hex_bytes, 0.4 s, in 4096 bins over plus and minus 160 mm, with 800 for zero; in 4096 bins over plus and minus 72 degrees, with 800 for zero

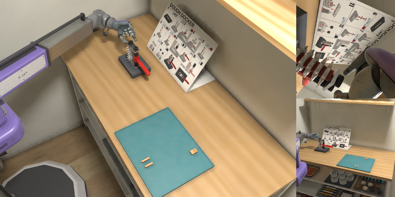R -90 1010 1213, 38 16 -91, 93 -1 38, 17, tips 15 22 122, 15 73 123, 6 36 86, -9 31 78, -18 32 70. Base. Camera 1172, 0 78 63, 100 0 0

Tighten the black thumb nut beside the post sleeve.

7057F37F176C80C7EAD08800800800800800800800800800800800800800800800800800800
